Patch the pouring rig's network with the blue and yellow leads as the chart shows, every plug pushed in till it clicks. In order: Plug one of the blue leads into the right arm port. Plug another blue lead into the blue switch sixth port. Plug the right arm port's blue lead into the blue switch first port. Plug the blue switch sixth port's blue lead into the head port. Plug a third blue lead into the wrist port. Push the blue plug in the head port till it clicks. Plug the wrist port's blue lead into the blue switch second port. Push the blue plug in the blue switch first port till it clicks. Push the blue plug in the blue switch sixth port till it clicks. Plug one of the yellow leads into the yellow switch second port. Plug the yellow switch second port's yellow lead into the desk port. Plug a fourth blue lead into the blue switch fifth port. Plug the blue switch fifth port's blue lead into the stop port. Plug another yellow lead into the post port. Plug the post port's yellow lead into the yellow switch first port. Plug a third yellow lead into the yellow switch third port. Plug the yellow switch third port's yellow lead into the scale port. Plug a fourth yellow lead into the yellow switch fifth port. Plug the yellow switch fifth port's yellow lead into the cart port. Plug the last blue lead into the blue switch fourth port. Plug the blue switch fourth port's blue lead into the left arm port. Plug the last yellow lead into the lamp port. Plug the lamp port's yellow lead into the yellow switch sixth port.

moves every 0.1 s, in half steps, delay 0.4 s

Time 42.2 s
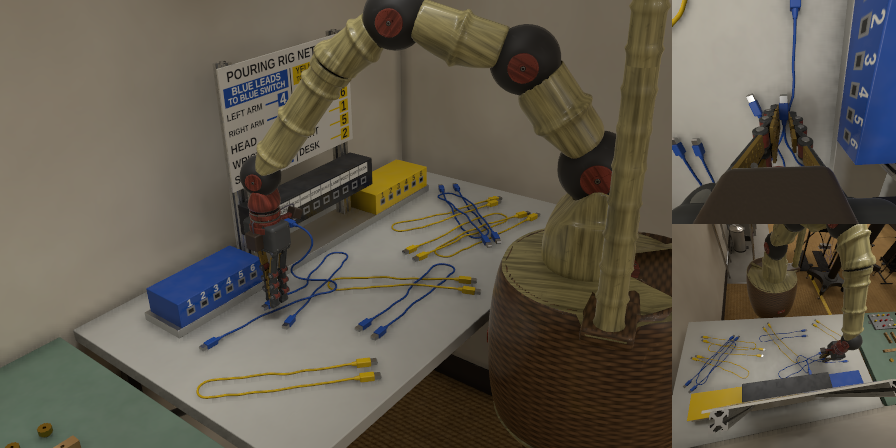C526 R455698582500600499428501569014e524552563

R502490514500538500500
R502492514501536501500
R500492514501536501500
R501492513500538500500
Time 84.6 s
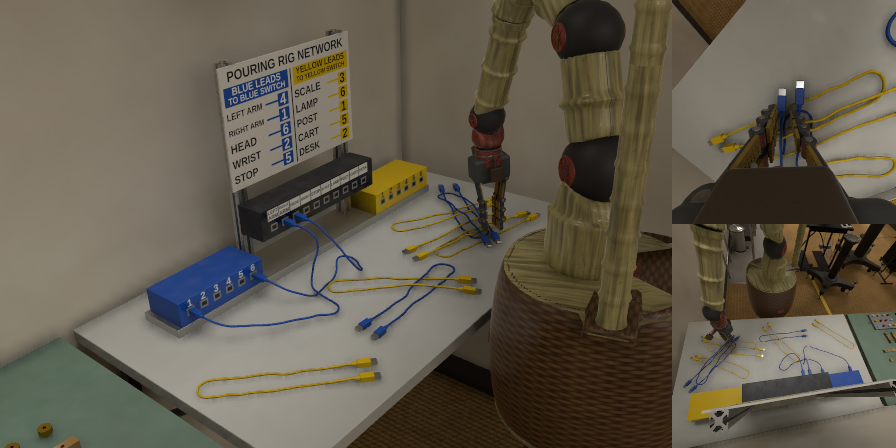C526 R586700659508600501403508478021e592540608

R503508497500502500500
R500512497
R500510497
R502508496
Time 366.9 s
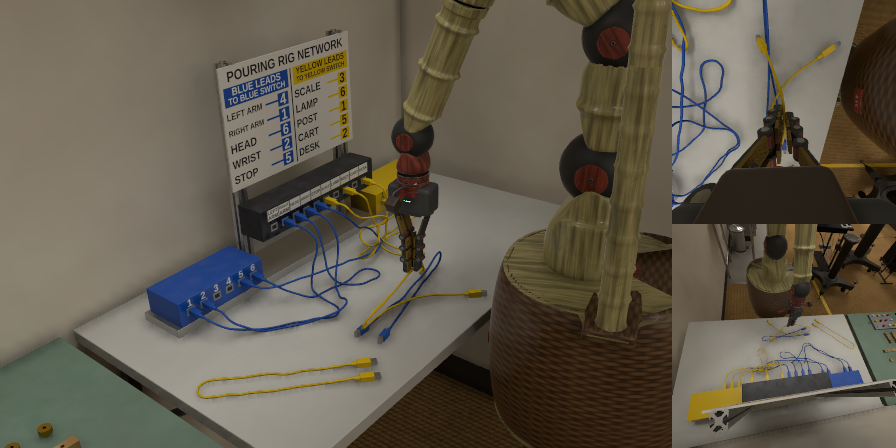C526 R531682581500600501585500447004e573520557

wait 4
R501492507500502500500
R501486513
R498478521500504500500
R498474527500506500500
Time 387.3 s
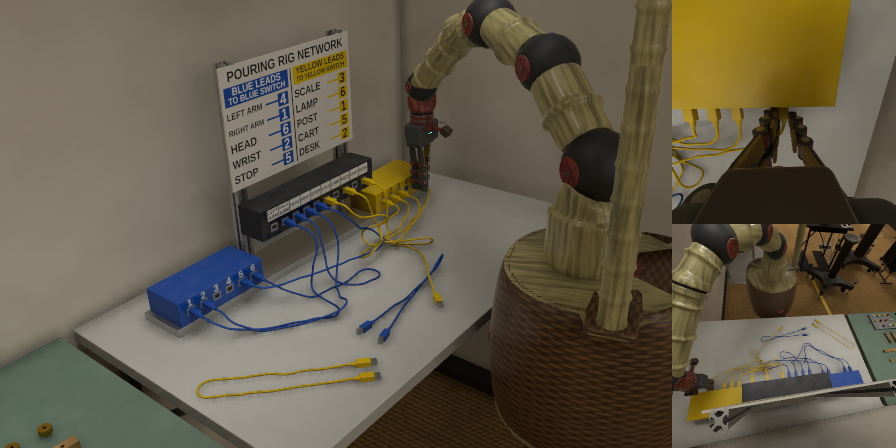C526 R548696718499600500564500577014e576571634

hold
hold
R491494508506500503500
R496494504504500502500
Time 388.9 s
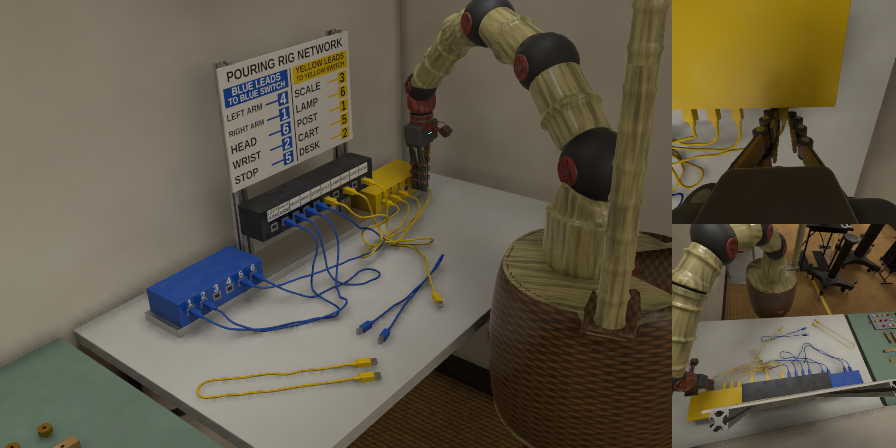C526 R548696718500600500564500577014e576570633

hold
hold
hold
hold
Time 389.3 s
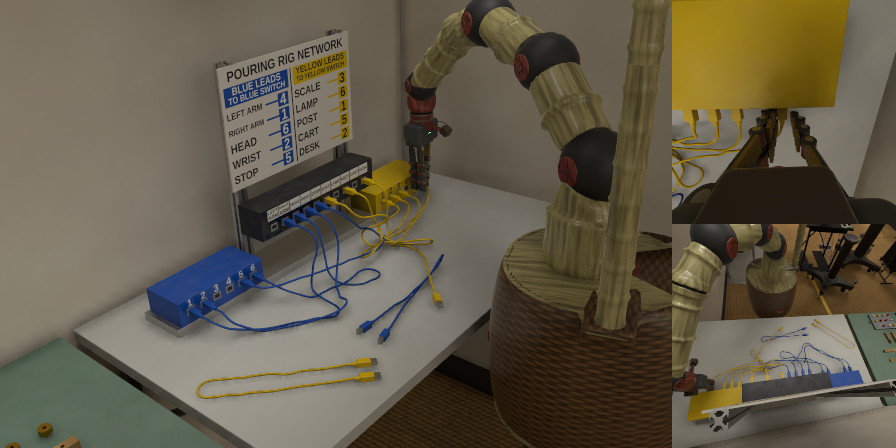C526 R548696719500600500564500577021e576570633

R503474494
R507454490500498500505
R516440474500488500500
R525446454500474500503
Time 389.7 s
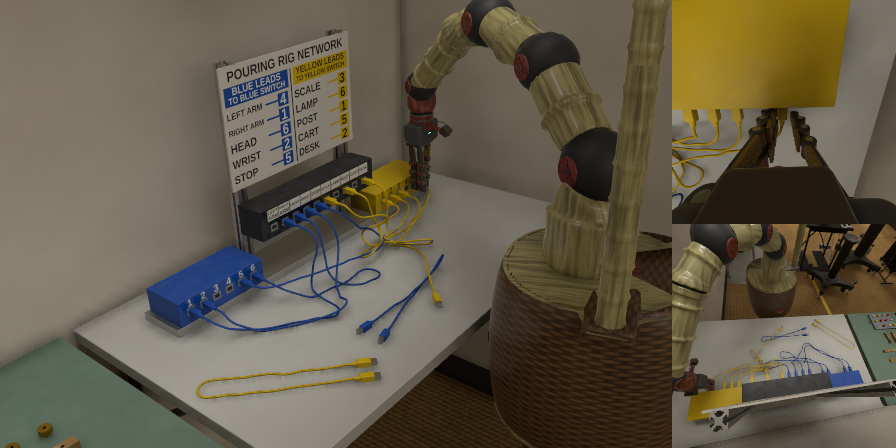C526 R548696718500600500564500577021e576570633

R527460441500464500500
R523472440500460500500
R516486438499460499500
R509490437500458500500
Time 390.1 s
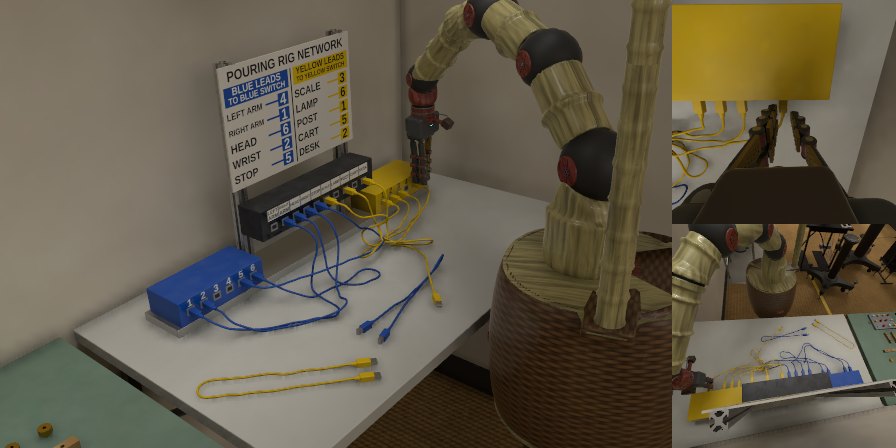C526 R550689717500600500561500579021e578564630

R503494431500458500500
R502492426499458499500
R498492422499460499500
R494494421497460500500
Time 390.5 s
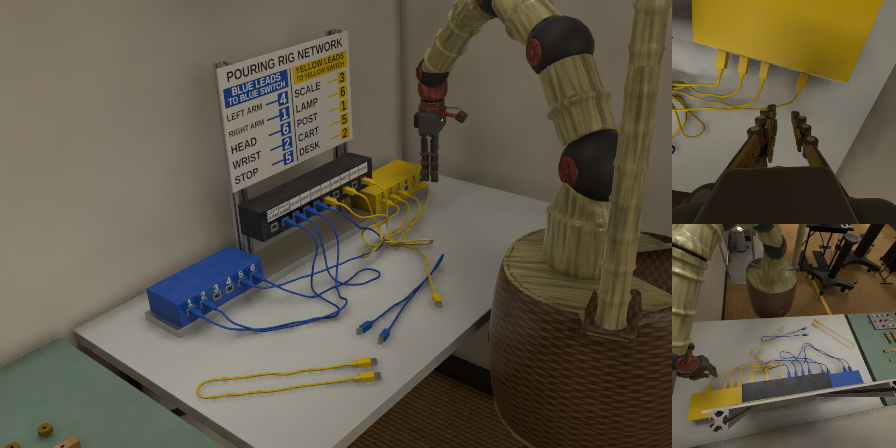C526 R554683705499600501538500592024e580552623

R491494418499460501500
R491494418500460500500
R489494416500458500500
R488494415499458499500
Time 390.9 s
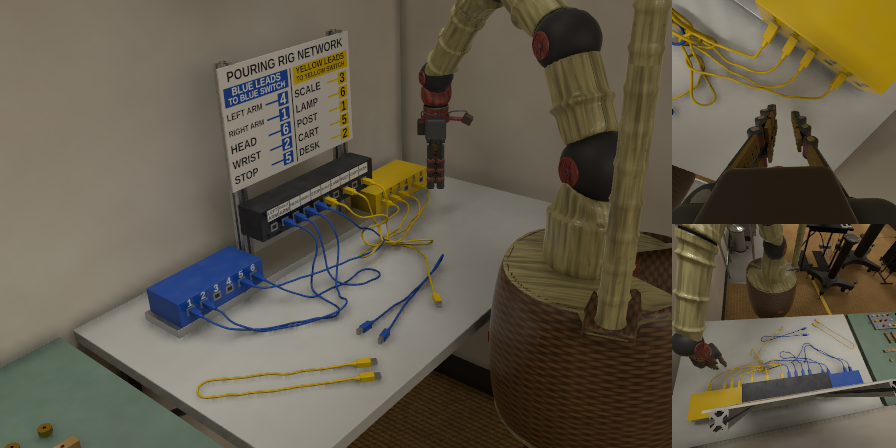C526 R554683690500600501509499600024e581544615

R488496415497460500500
R488496415497460500500
R489496416499460501500
R489496416500458500500
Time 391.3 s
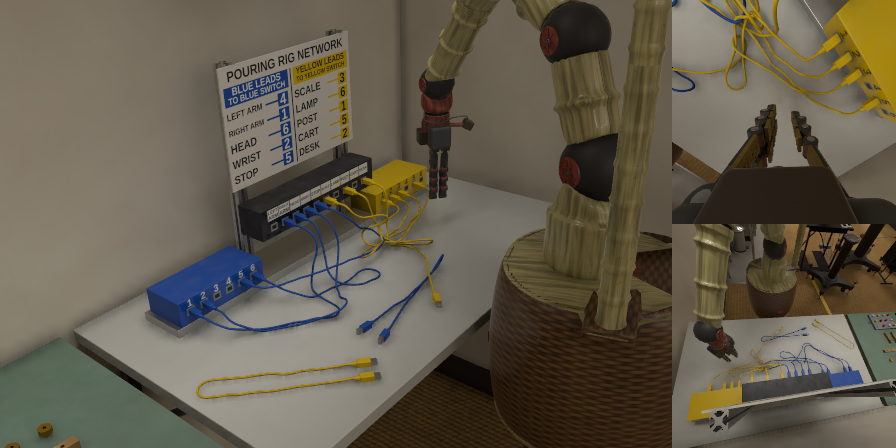C526 R552682674500600501480499598024e580537605

R491498415500458500500
R491500412497460500500
R491504409497460500500
R491508409499460501500
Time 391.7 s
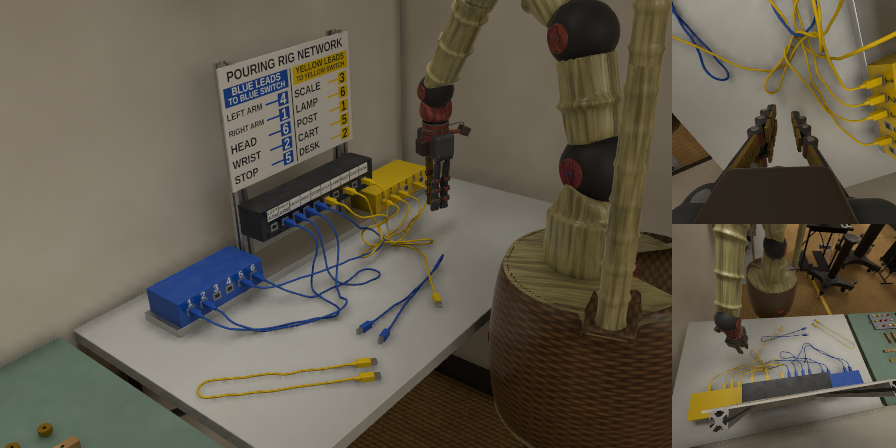C526 R550682657500600500453500588024e579532596

R490512408500458500500
R490516405500458500500
R488520406499460501500
R491520409499460501500
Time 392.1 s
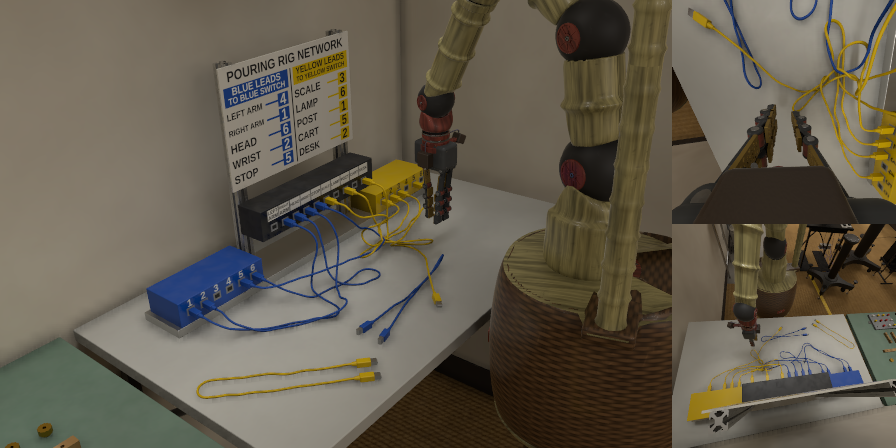C526 R548683639500600500430500571024e579528587

R491522412499460501500
R492526416497458500500
R492528422497458500500
R492530430499460501500
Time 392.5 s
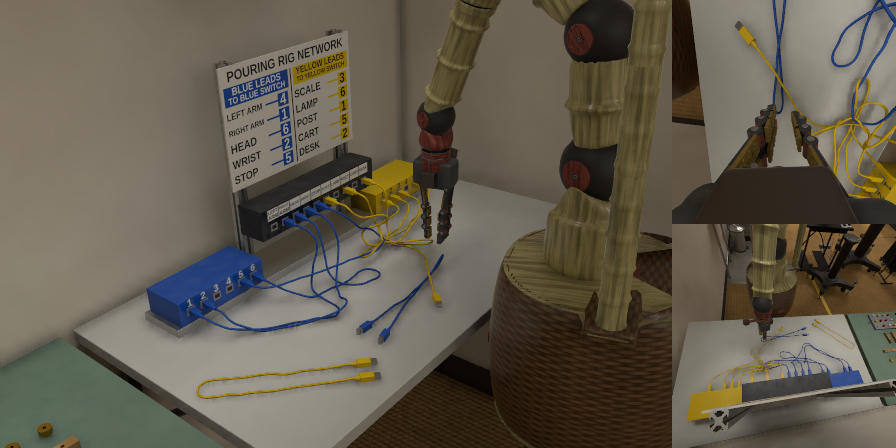C526 R546687620500600500412500548024e577526579

R493532438499460501500
R494534448499460501500
R497530462499468501500
R499522476499478501500
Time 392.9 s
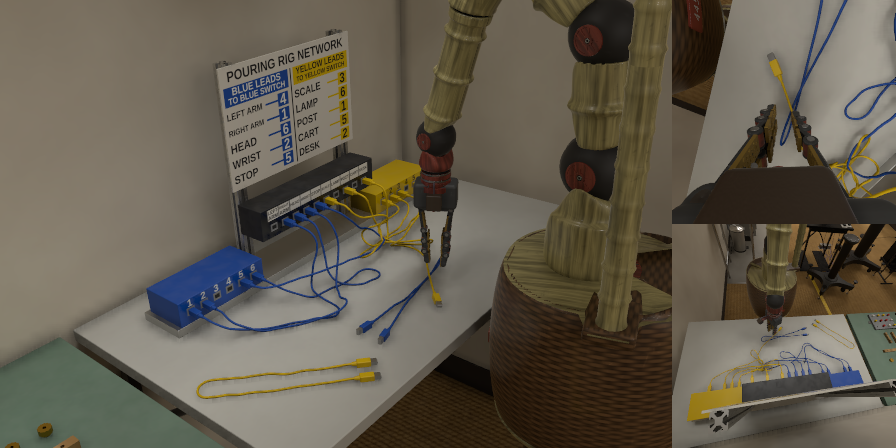C526 R545692603501600500402501520024e573527574

R500510489499488501500
hold
hold
R503498500
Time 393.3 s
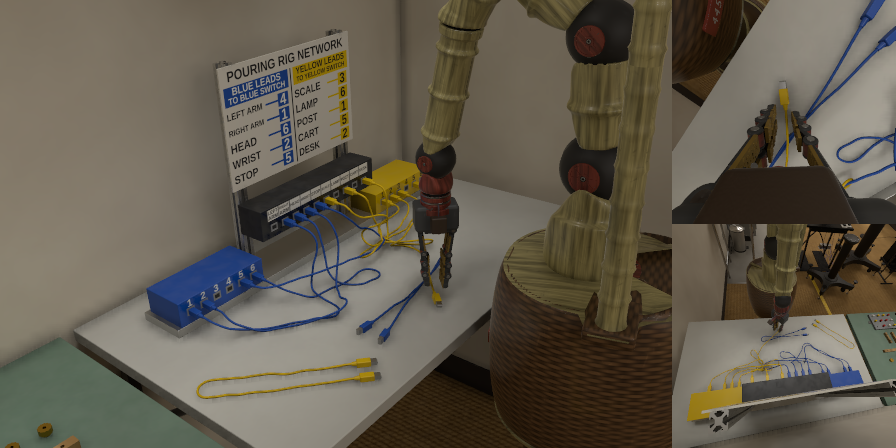C526 R543699592501600500400501493024e567531573

hold
hold
hold
R501498501
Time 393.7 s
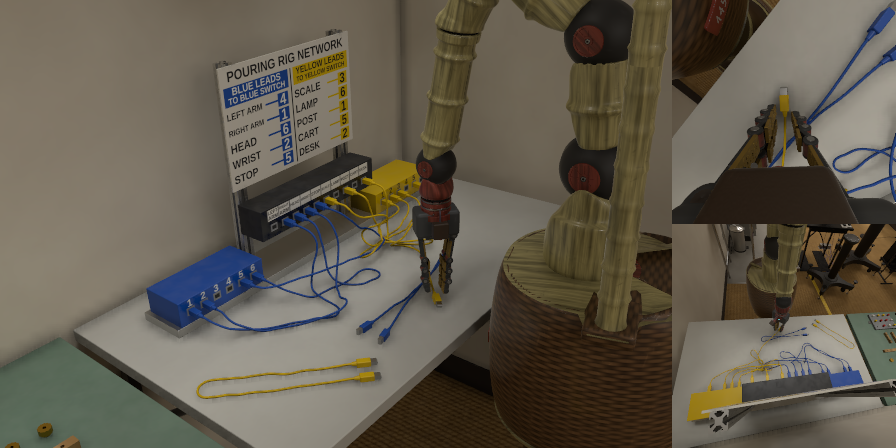C526 R543701591500600499401500488024e566532573

hold
hold
hold
hold
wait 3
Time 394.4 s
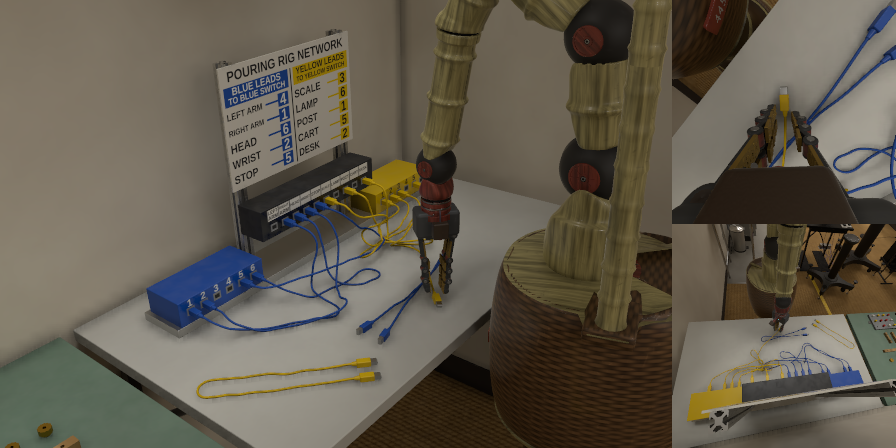C526 R543701591500600499401500488024e566532574

hold
R502500496
R502502493501498501500
R502504490500496500500
R500506492500494500500
R500508494
R500510497
R501510499
R501512499
